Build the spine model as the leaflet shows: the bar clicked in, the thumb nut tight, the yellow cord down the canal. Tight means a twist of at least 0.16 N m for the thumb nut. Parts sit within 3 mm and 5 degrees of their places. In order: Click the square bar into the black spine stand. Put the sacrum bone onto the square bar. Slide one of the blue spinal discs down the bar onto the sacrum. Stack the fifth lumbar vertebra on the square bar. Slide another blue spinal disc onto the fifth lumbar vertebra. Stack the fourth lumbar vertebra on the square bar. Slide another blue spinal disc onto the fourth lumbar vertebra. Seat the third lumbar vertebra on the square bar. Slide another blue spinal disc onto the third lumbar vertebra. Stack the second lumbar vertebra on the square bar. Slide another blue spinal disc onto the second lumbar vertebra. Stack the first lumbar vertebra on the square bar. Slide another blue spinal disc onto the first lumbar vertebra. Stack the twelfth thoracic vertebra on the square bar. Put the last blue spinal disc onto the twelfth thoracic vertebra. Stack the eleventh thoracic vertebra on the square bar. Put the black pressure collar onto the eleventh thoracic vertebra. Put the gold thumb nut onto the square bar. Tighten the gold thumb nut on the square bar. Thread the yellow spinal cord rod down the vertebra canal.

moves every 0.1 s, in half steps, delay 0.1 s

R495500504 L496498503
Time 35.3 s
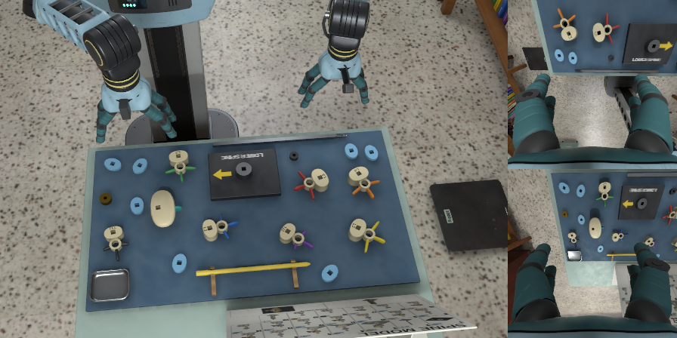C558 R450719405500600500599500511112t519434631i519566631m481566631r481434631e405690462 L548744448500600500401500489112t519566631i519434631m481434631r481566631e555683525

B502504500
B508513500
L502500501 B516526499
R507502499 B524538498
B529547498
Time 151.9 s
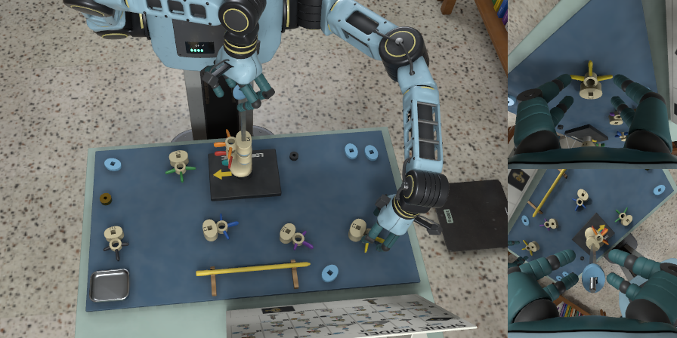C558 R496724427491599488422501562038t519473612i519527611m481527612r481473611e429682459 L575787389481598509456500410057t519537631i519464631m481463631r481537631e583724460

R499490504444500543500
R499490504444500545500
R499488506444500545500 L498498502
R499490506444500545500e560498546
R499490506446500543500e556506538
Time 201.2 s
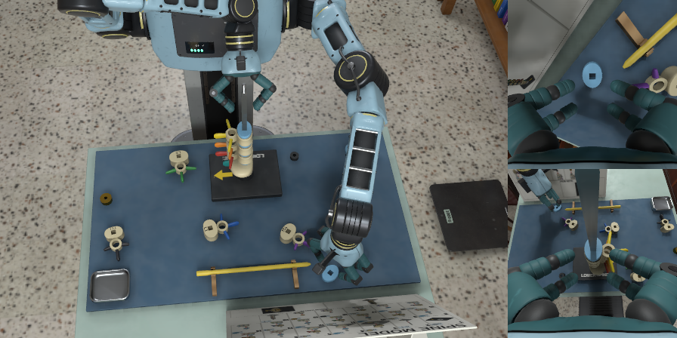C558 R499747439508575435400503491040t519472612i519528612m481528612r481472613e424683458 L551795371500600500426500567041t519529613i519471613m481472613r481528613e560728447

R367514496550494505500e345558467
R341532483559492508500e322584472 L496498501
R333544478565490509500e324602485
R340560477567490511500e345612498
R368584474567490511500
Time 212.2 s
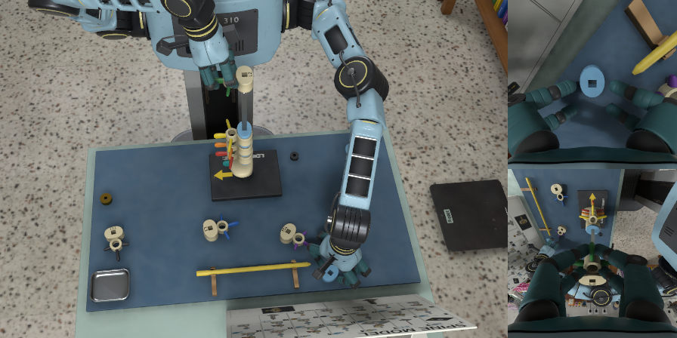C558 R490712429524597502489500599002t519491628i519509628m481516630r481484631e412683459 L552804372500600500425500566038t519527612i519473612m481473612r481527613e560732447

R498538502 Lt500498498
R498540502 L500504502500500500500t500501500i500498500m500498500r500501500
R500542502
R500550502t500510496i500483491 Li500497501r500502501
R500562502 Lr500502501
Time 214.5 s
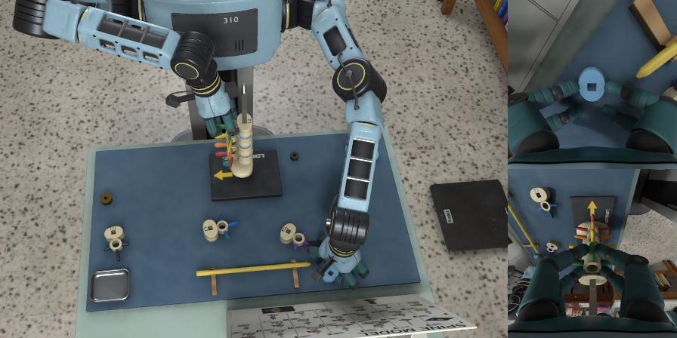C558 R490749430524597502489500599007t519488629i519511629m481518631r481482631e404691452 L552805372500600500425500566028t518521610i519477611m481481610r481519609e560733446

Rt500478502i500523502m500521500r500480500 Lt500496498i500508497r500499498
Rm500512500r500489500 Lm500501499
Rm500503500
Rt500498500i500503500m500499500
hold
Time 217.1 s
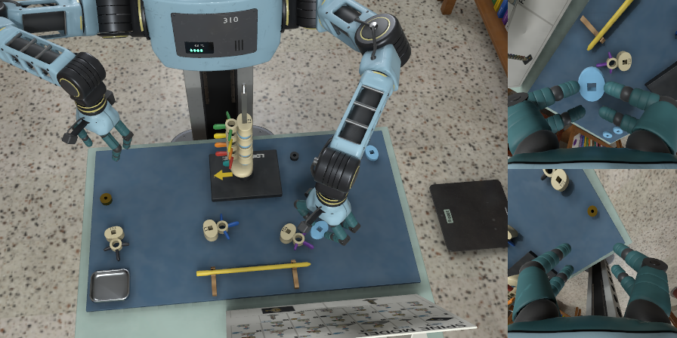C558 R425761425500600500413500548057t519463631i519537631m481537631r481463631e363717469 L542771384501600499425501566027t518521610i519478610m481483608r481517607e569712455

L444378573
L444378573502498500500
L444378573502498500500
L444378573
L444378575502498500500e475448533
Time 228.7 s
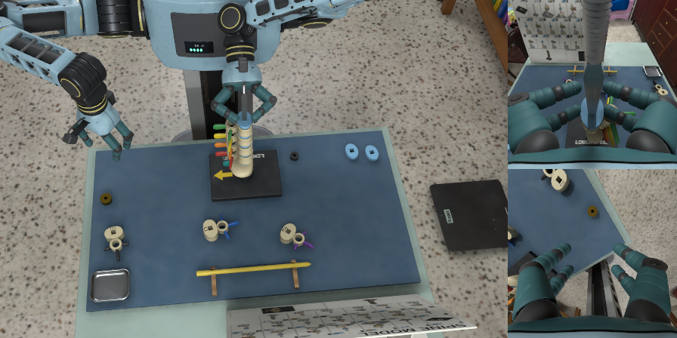C558 R425761425500600500413500548057t519463631i519537631m481537631r481463631e363717469 L500743425509550414401499489024t518520609i519480609m481478610r481521610e565685476

hold
R512504498500502500500 Lt500509504i500491504m500505498r500495498
R532512490500504500500 Lt500510504i500491505m500503500r500497500
R561522478498512502500 L502496502m500502501r500498501
R592534464496526503500e568454432 L502494502m500501501r500499501
R617546451493538505500 L501490510506500501500m500501501r500501501
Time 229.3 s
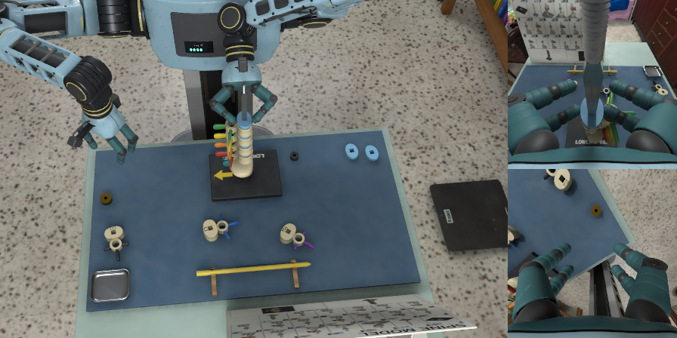C558 R427762424500600500413500550057t519463631i519537631m481537631r481463631e366715465 L500743425509550414401500489038t518527613i519473612m481477611r481522610e565685476

R634552445491548507500 L501486526518500502500m500500501r500502501
R643554442489552507500 L497480550536500505500m500499501r500503501
R645556443489554507500 L494474574554500507500m500498501r500503501
R645556443489554507500e659492424 L495468582556500507500m500495501r500505501
R645556443489552507500 L500462575542502506500m500495501
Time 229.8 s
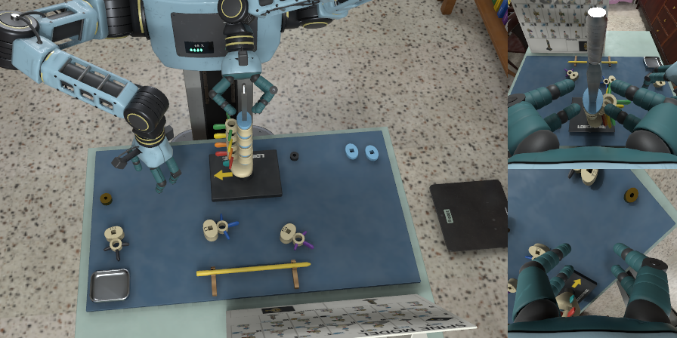C558 R451772413494600497431498572058t519463631i519537631m481537631r481463631e390707447 L500741430509560420401500489042t519529613i519471614m481476612r481524612e568685478

R645556443489550507500 L525482556534508502500
R641554444491548507500 L564524537540516503500
R628548450491540505500 L598566523550526503500e622600522
R606540460494528503500 L621592516559536500500m500499500e633628532
R572528473 L627602513557542497500e621636548
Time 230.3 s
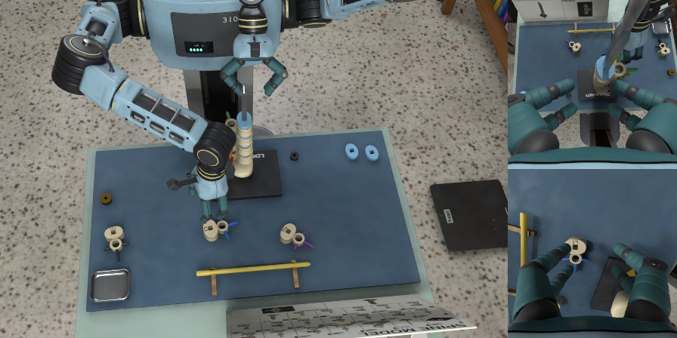C558 R481784399486599496463498593058t519463631i519537631m481537631r481463631e424712436 L507741442502584445400500496042t519529613i519471614m481471613r481529613e582693481

R538514487 L628604511553544495500e599632558
L624606506550546490500e575618558
L623608502544548488500e553600557
L623612500538550485500
L623614502532550486500
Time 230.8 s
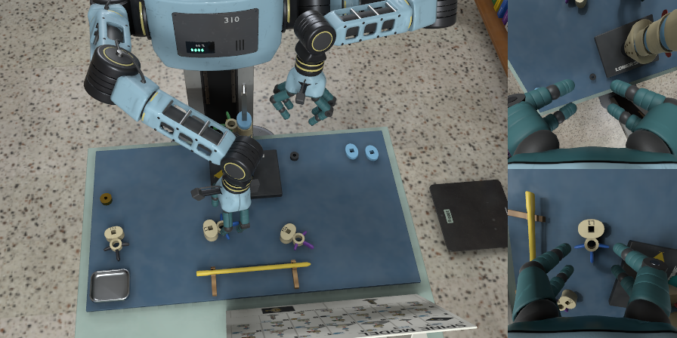C558 R491788396485599495469500595058t519463631i519537631m481537631r481463631e434716435 L533763444494598480404499527042t519529613i519471614m481471613r481529613e602719492

L618618508526550485500
L611618513518548488500
L597608515511540489500
L579588515505528493500
L553560511
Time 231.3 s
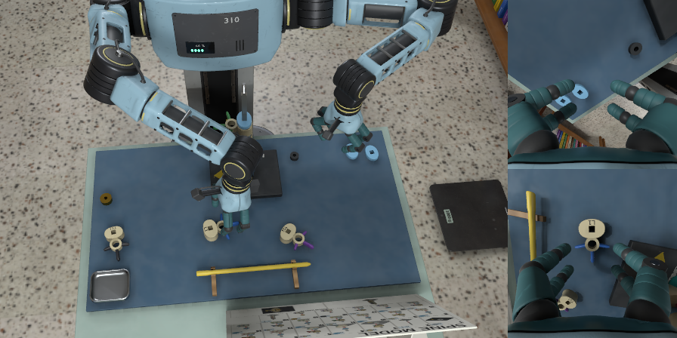C558 R491788396485599495469500595058t519463631i519537631m481537631r481463631e434716435 L557787446497600500419498558042t519529613i519471614m481471613r481529613e607734505

L529532508
hold
hold
hold
hold
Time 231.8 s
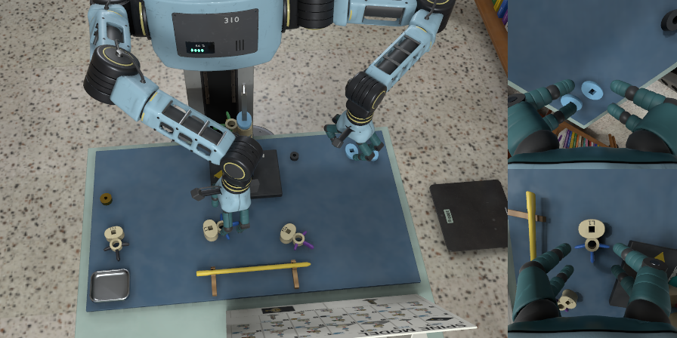C558 R491788396485599495469500595058t519463631i519537631m481537631r481463631e434716435 L564795447500600501422499563042t519529613i519471614m481471613r481529613e607737510

hold
L496498499
R496500501 L494498499
R494500501
hold
R496498501
hold
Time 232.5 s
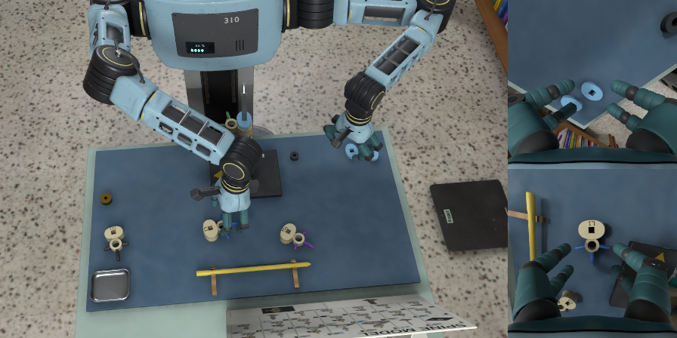C558 R491788395485599495469500595058t519463631i519537631m481537631r481463631e434716435 L564794447500600500422500563042t519529613i519471614m481471613r481529613e607737509

hold
R498514502
R498532500
R496546499
R496550499
R496544501
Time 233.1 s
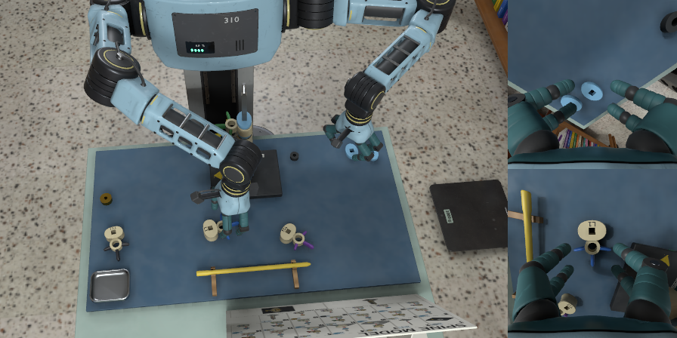C558 R491792395485599495469500595058t519463631i519537631m481537631r481463631e434718435 L564794447500600500422500563042t519529613i519471614m481471613r481529613e607737509

R496534501
R496522501
hold
hold
hold
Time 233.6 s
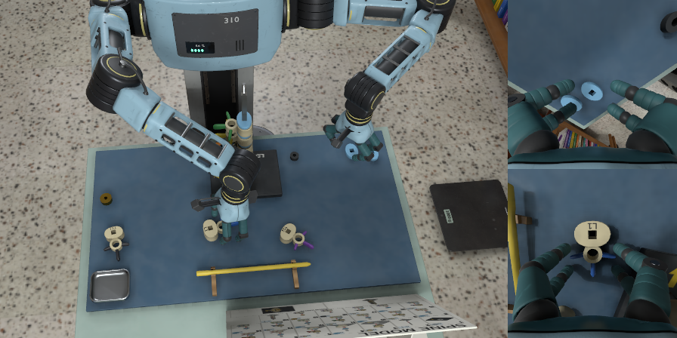C558 R490798395485599495469500595058t519463631i519537631m481537631r481463631e435721434 L564794447500600500422500563042t519529613i519471614m481471613r481529613e607737509

hold
Rt500512500i500488500m500488500r500512500
hold
Rt500512500i500488500m500488500r500512500
Rt500512500i500488500m500488500r500513500
Rt500512500i500488500m500488500r500513500
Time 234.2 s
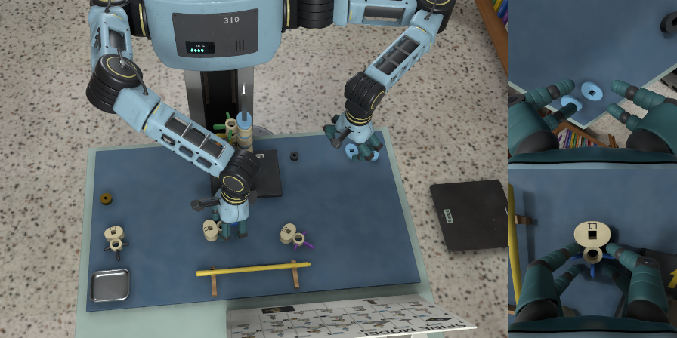C558 R490799395485599495469500595034t519475631i519526631m481526631r481474631e435721434 L564794447500600500422500563042t519529613i519471614m481471613r481529613e607737509

Rt500511500i500488500m500488500r500513500
Rt500504499i500495499m500495499r500506499
Rt500508496i500487495m500489495r500511495
Rt500513493i500479490m500483491r500517491
Rt500515493i500477489m500482491r500518490
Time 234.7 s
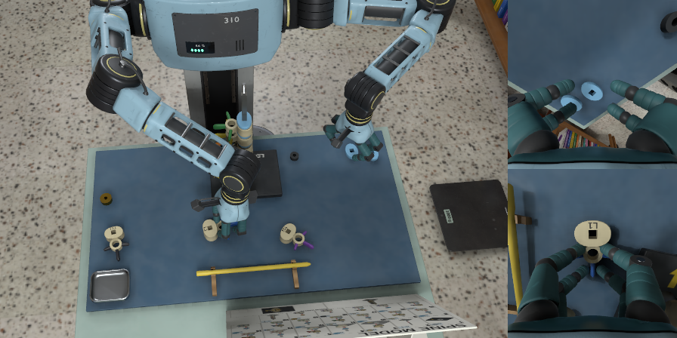C558 R490799395485599495469500595017t519484631i519517631m481512629r481489629e435721434 L564794447500600500422500563042t519529613i519471614m481471613r481529613e607737509

Rt500511496i500481492m500490496r500509496
hold
hold
Rm500491496
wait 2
R498486502
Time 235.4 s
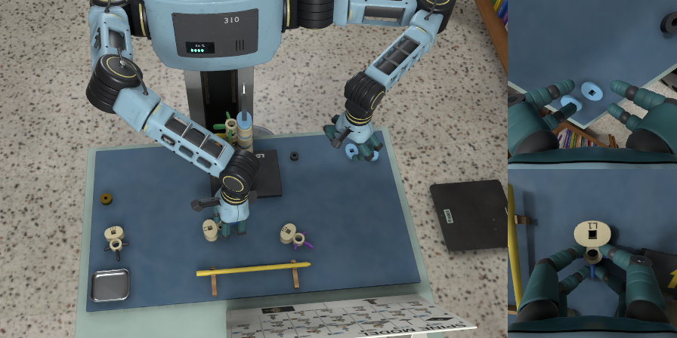C558 R490799395485599495469500595016t519485630i519517631m481510628r481491628e435721434 L564794447500600500422500563042t519529613i519471614m481471613r481529613e607737509

R498462502
R497430506500492498500
R497400510500476498500
R494386515500454500500
R491388521500436500500t500513495i500479490m500489495r500511495
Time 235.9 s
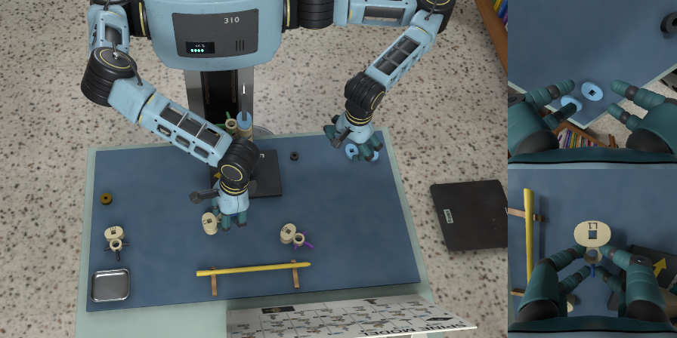C558 R490787396486599494462500593016t519485630i519517631m481510628r481491628e433717435 L564794447500600500422499563042t519529613i519471614m481471613r481529613e607737509

R487398524500424500500t500515494i500476488m500486493r500514493
R484404526502418500500t500516493i500474487m500484492r500516492e459452517
R482406526500416500500
R482406526500416502500
R480408526500418502500
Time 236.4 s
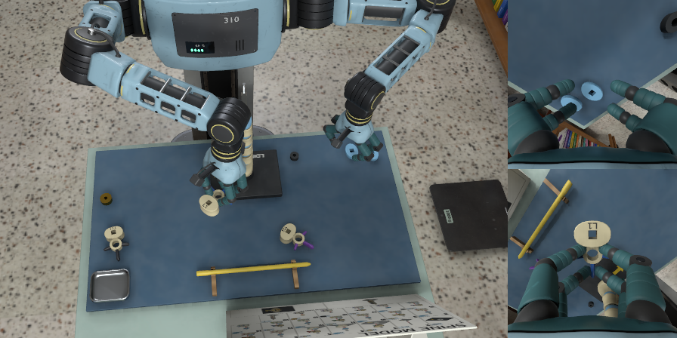C558 R488769400491599488424501565015t519485630i519516631m481510628r481491628e424706438 L563794447500600500422499563042t519529613i519471614m481471613r481529613e607737509

R480408526502418500500
R478408525502418500500
R478408525502416500500
R480408526500416500500
R482408526500416500500
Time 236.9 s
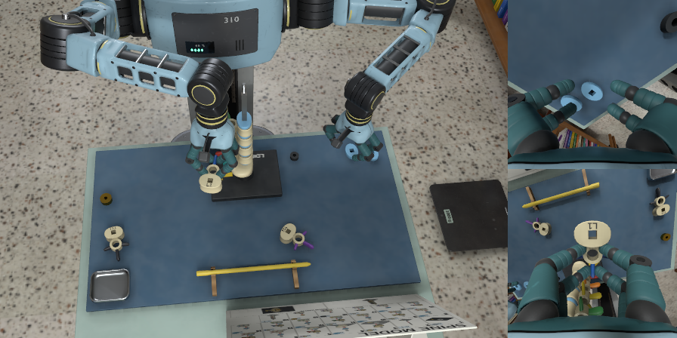C558 R484748405499599485400500506015t519485630i519516631m481510628r481491628e415701442 L563794447500600500422499563042t519529613i519471614m481471613r481529613e607737509

R482410526500418500500
R485412524500418500500
R485412524500416500500
R489412523500416500500e499486510
R491412523500416500500
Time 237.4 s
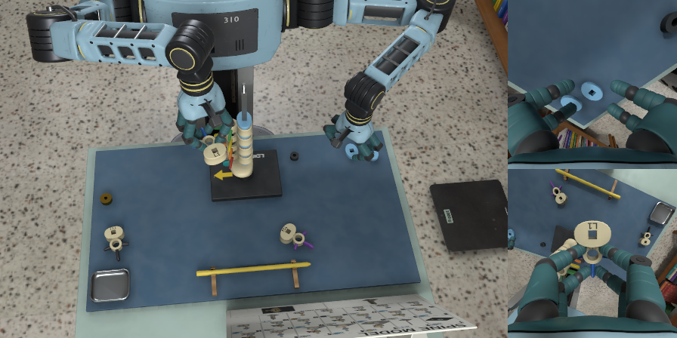C558 R482732409508599486411500454015t519485630i519516631m481510628r481491628e410699444 L564794447500600500422499563042t519529613i519471614m481471613r481529613e607737509

R493412523500416500500
R497414522500416500500
R499416522500416502500e532470518
R507420525500418500500e538460529
R514428534500418500500e542458532
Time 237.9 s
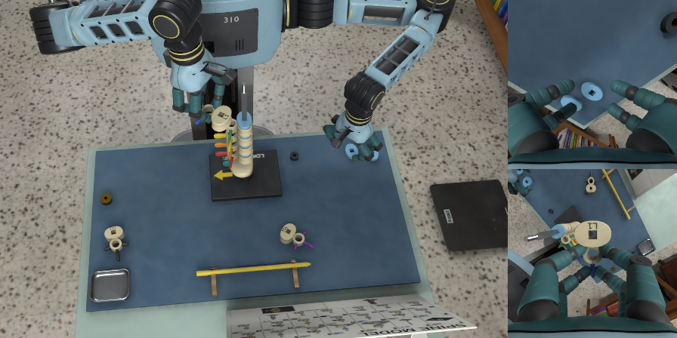C558 R482712414514599494457500409015t519485630i519516631m481510628r481491628e412696446 L563794447500600500422500563042t519529613i519471614m481471613r481529613e607737509

R524444550500422500500e536466529
R533470567500428500500e528476520
R537500571500444500500e513488512
R532526565500466500500
R520534547
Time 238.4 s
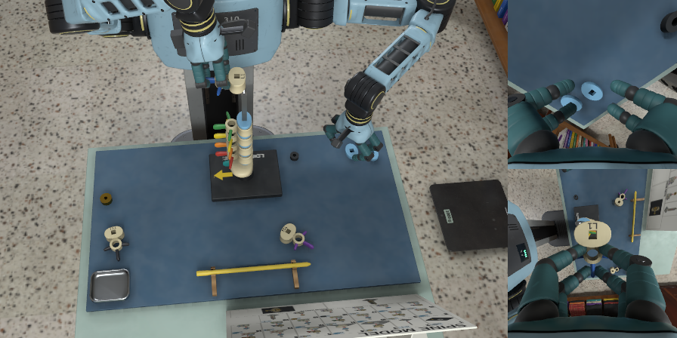C558 R488704425515599501506500400015t519485630i519516631m481510628r481491628e419689451 L564794447500600500422499563042t519529613i519471614m481471613r481529613e607737509

R508524527500494498500
hold
hold
Rt500511496i500481491m500492496r500508496
R498500502
R498502502 L498502502
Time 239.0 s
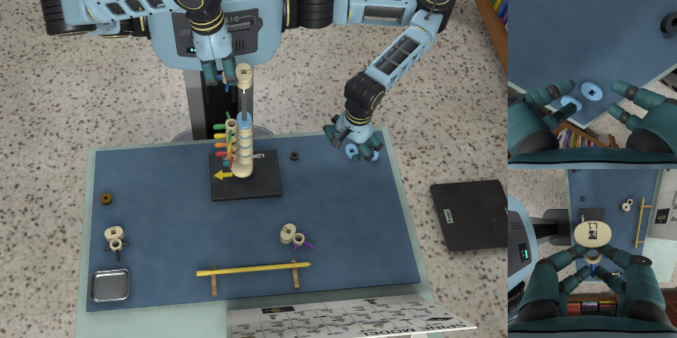C558 R490708429516599502511500401015t519485630i519516631m481510628r481491628e417689451 L564794447500600500422500563042t519529613i519471614m481471613r481529613e607737509

R497508504498500498500t500511496 L498516502
R497516506496500497500 L498532502
R497524506 L498544500498498500500
R497530506 L498546500
R497534504 L498540502
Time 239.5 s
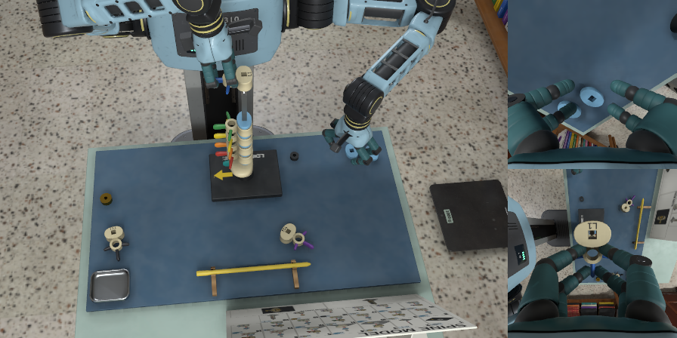C558 R490711430517599500511499401015t519485630i519516630m481510628r481491628e415690450 L563800446500600500422500563042t519529613i519471614m481471613r481529613e607737509

R498536502 L500532502
R498536502 L498520502
R498534502
R498536502
R498542502 Lr500501501
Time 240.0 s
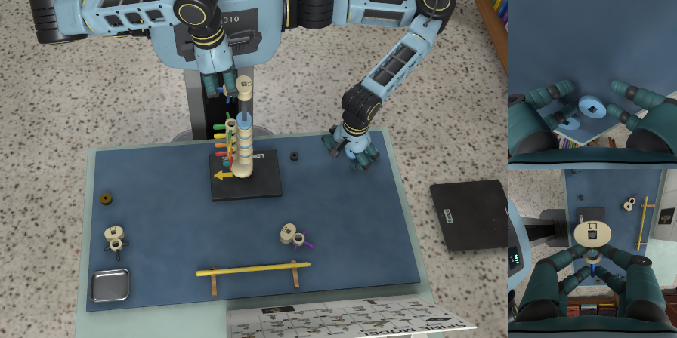C558 R490718430517599500511498401015t519485630i519516630m481510628r481491628e413692448 L564805446500600499422500562041t519529613i519471613m481471613r481529613e607738508

R498560502 Lt500501501
R498576502e478522487 Li500499501
R498584502e478524487
R498580502t500513495i500479490m500489495r500510495e479522489 Lm500499501
R498564502t500514494i500476488m500487494r500513494 Li500498500r500502501
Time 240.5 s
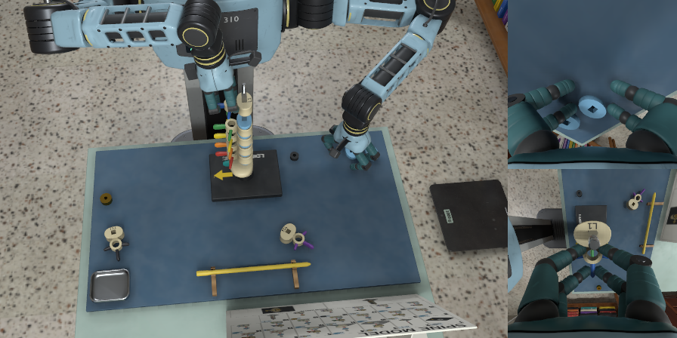C558 R490731430517599500511498401015t519485630i519516630m481510628r481491628e409696446 L564805446500600499422500562041t519529613i519471613m481471613r481529613e607738508

R498544502t500516493i500474486m500484492r500515492
R498524502
Rt500511496i500481491m500492497r500508497 Li500498501
Rt500510496 Lt500502501
Rt500511496
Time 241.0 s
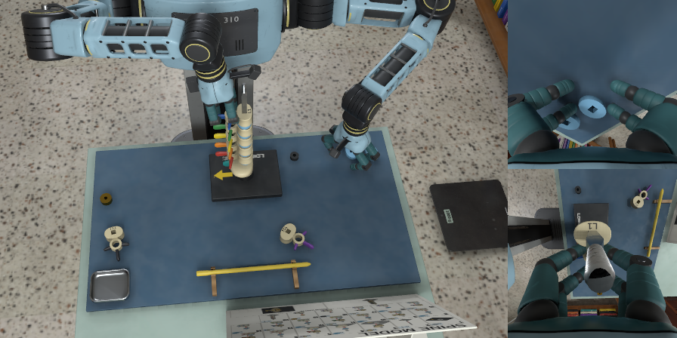C558 R490740430517599500511498401015t519485630i519516630m481510628r481491628e407699444 L564805446500600500422500562042t519529613i519471613m481471613r481529613e607738508

R498500502 Lr500503502
hold
R498500502498500500500t500505498i500490496m500496498r500504498 Lt500492496i500508496m500508496r500492496
Rt500499500i500499500m500500499r500500499 Li500509496m500509496
Rt500498500i500502500m500502500r500498500 Lt500492496r500492496
Rt500496500i500504500m500504500r500496500 Lt500503500i500499500m500499500r500501500
R498500502t500490500i500511500m500513501r500486501 Lt500503500i500499500m500502499r500498499
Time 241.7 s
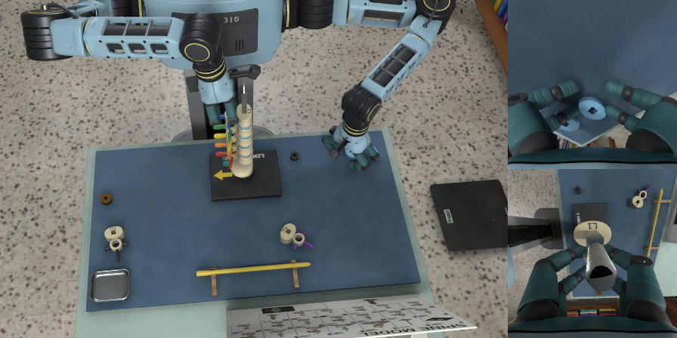C558 R490740430517599500511498401018t519483630i519517631m481511628r481489629e407699445 L564805446500600500422500562028t519522610i519478610m481475611r481525611e607738508

Rt500477500i500523500m500524502r500475502 Lt500502501i500499500
Rt500482500i500518500r500478502 Lt500497497i500503497m500505496r500494496
Rt500489500i500511500
Rt500498500i500503500m500508501 Lm500505497r500495497
Rr500497500
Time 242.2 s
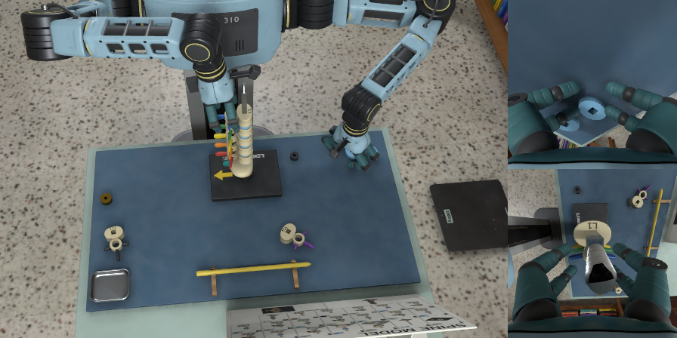C558 R490740430517599500511498401058t519463631i519537631m481533630r481466631e407699445 L564805446500600500422500562027t519522608i519478609m481475610r481524610e607738508

Rr500498500
hold
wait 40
R498486502
R498460502
R498428502
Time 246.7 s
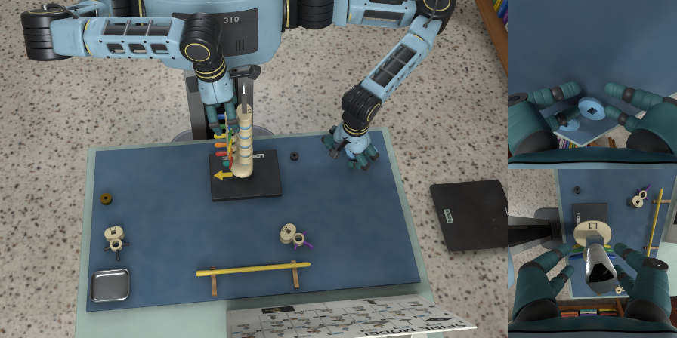C558 R490740430517599500511498401059t519463631i519537631m481537631r481463631e407699445 L564805446500600500422500562026t519522607i519479608m481476609r481524609e607738508

R498398502500502500500
R494384499500510502500 L498496502
R487384494499522504500e532456531 L498492502
R465426477501538508500e511468526 L490490503
R440498454501552510500e476492513 L477492503t500498500i500501499m500505498r500496498
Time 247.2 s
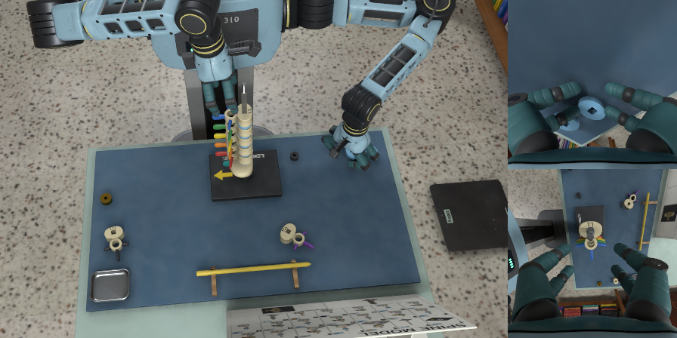C558 R490721429516599499506498400059t519463631i519537631m481537631r481463631e411693448 L563805446500600500422500562026t519522607i519479608m481477609r481524609e607738508

R416566434502560512500e446518497 L463496505i500502500r500497499
R401606422502564512500e433534489 L453498504
R398620420504566513500e433540489 L449500505500502500500t500499500i500502500m500502500r500498500
R399622424504566513500e441542488 L449500505t500498500i500502500m500502500r500498500
R401622424507566511500e449544489 L451498508500502500500r500498500
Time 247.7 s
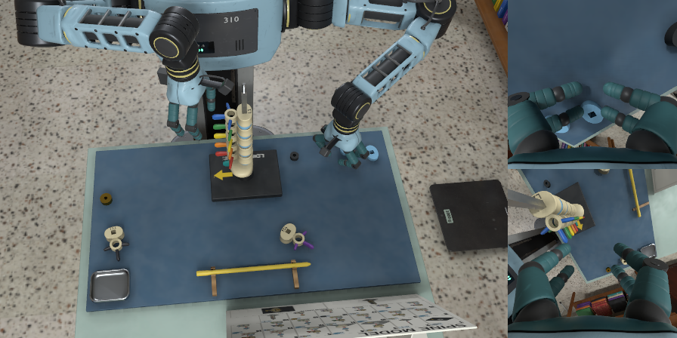C558 R476728418508600496471499404058t519463631i519537631m481537631r481463631e402695449 L558804447500600500422500562023t519520607i519481607m481481607r481519607e607737504

R401620424507566511500 L453498506500502500500i500502500m500502500r500498500e492484457
R399622422507564511500 L461498505t500501502i500499502m500499502r500501502e491484462
R400620420507564511500 L475498503m500498502
R400622420509566509500 L488500502
R401622422509566507500
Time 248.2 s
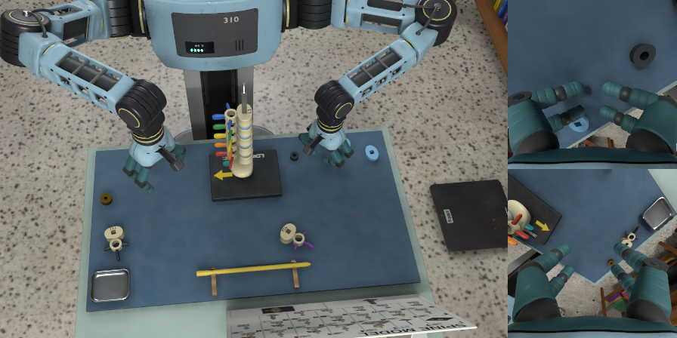C558 R454756400499600501428500431058t519463631i519537631m481537631r481463631e393705446 L548804448500600500423500564021t519519609i519482608m481482608r481518608e606734496

R401622422509564507500
R401620422509558505500
R411608430505546505500
R427588442502528502500
R449560461500514502500
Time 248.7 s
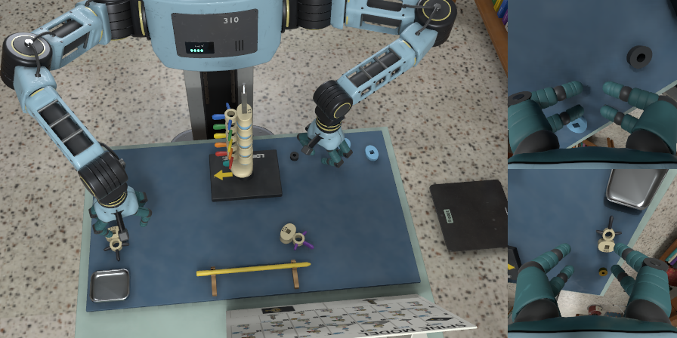C558 R434780385497599510406501467058t519463631i519537631m481537631r481463631e391717441 L548804448500600500423500564022t519519609i519481609m481481609r481519609e606734496

R472532480
R489512492
hold
L500498502
hold
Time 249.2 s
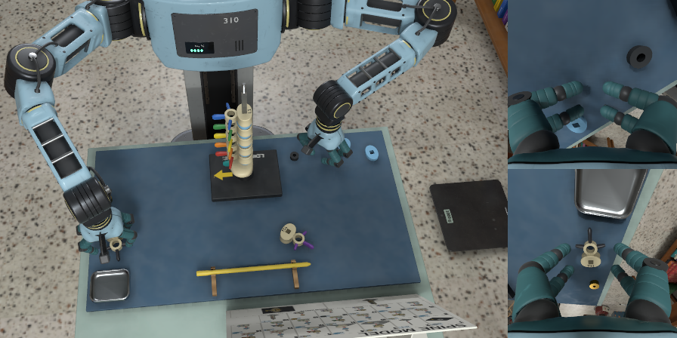C558 R428788380497599511404500473058t519463631i519537631m481537631r481463631e392721440 L548804448500600500423500564022t519519609i519481609m481481609r481519609e606734496

hold
hold
hold
R502498502
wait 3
Lt500505500i500494500m500494500r500506500
Lt500510504i500489504m500489504r500511504
hold
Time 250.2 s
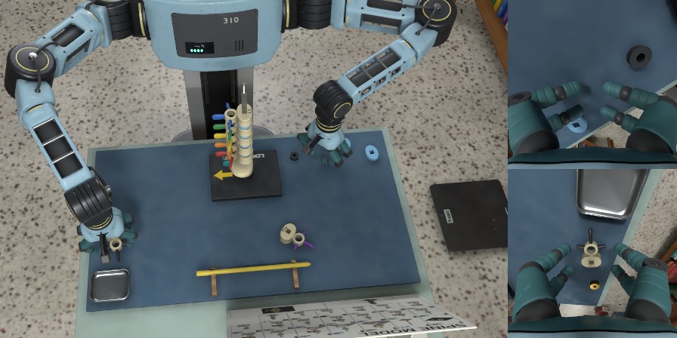C558 R428788380497599511404500473058t519463631i519537631m481537631r481463631e392721440 L548804448500600500423500564023t519520609i519481609m481480609r481519609e606734496

hold
Li500497502m500497502r500503502
Lm500499501
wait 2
L500496502500498500500
L500486502500490500500
L500472502500480500500
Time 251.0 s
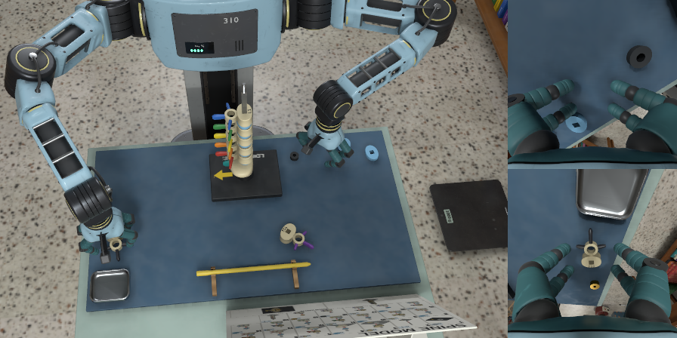C558 R428788380497599511404500473058t519463631i519537631m481537631r481463631e392721440 L548804448500600500423500564042t519529613i519471614m481471613r481530614e606734496

L500466502500460500500
L498466502500440500500
L500468502500426500500
L500470500500420500500
L504472501500420500500
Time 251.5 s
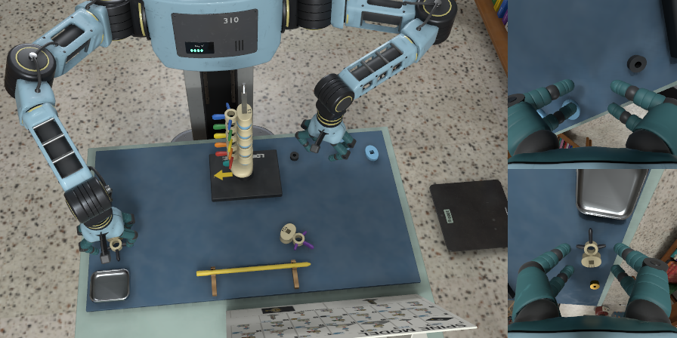C558 R428788380497599511404500473058t519463631i519537631m481537631r481463631e392721440 L548799448500600500410500543042t519529613i519471614m481471613r481530614e606733497

L510476499500422500500
L518486498500434500500
L523498497500450500500
L519504496500470500500
hold
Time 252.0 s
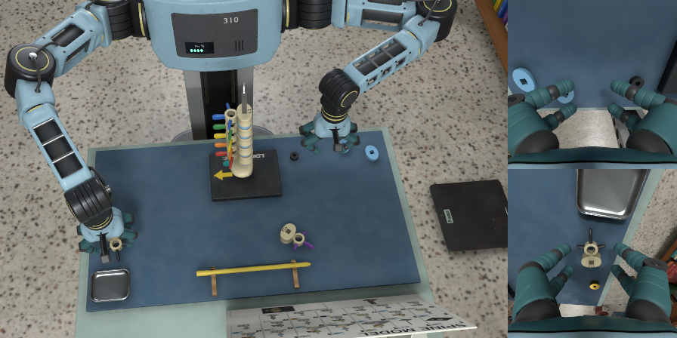C558 R428788380497599511404500473058t519463631i519537631m481537631r481463631e392721440 L550794447500600500401500488042t519529613i519471614m481471613r481530614e606734500

hold
hold
hold
L516500500500498500500t500499499i500502499m500502499r500498499
L538500499t500497498i500505498m500505498r500495498
L569498497500494500500t500499500i500502500m500502500r500498500
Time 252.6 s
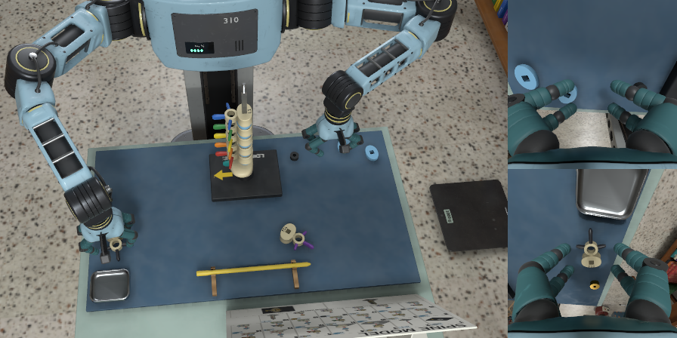C558 R428788380497599511404500473058t519463631i519537631m481537631r481463631e392721440 L552795447500600500402500482042t519529613i519471614m481471613r481529614e606734501

L596498495500492498500t500497499i500505498m500504498r500495498
L612498495500490498500t500501500i500499499m500499499r500501499
L614500493500490498500t500500499m500499499
L600500495500492498500t500501500m500498500
L577500496
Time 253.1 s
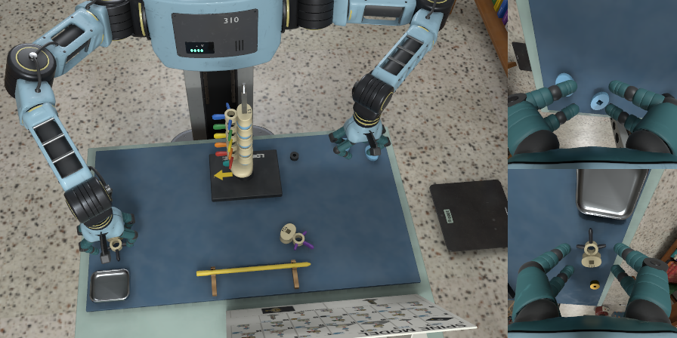C558 R428788380497599510404500473058t519463631i519537631m481537631r481463631e392721440 L570795445499600500403499477037t519527612i519474612m481474611r481526612e607738513

L547498498
hold
hold
hold
hold
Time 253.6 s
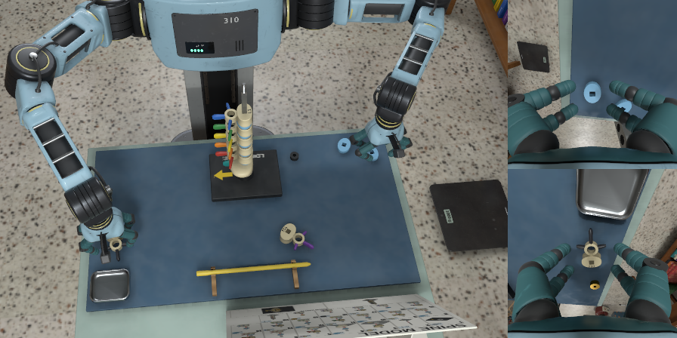C558 R428788380497599511404500473058t519463631i519537631m481537631r481463631e392721440 L581795444500600500403500475038t519527612i519473612m481473612r481527612e607740516

L497518504500498500500
L497534504
L499548504500496500500
L499548504
L499542504
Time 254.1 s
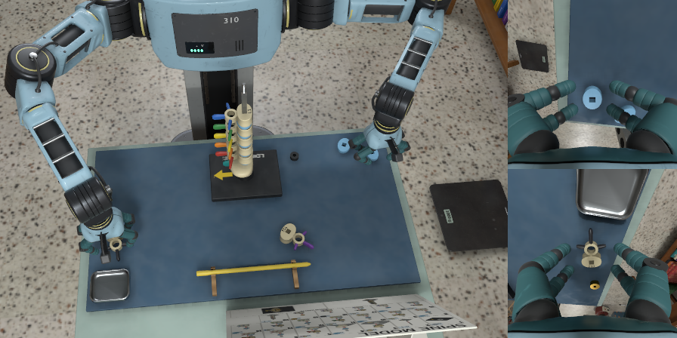C558 R428788380497599510404500473058t519463631i519537631m481537631r481463631e392721440 L580800445500600500404500473038t519527612i519473612m481473612r481527612e607740516

L499534504
L498520502
hold
hold
hold
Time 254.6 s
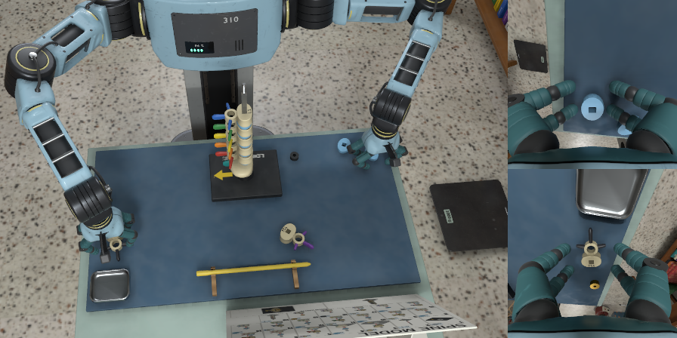C558 R428788380497599510404500473058t519463631i519537631m481537631r481463631e392721440 L580805445500600500404500473038t519527611i519473612m481473612r481527611e607740516

Lt500496498i500504498m500504498r500496498
Lt500490498i500510498m500510498r500490498
Li500510498m500510498
Lt500500499i500501499m500501499r500499499
Lt500502499i500500498m500502498r500498498
Lt500503498i500499498m500502497r500498497
